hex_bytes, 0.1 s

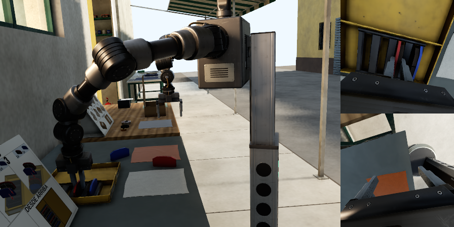R -21 327 1603, 0 100 0, 100 0 3, 110. L -347 436 993, -1 98 21, 100 0 5, 16. Base. Camera 480, -1 20 98, 100 6 0

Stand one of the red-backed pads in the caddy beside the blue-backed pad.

8008008008008008000007FD802806800800800C21800800800
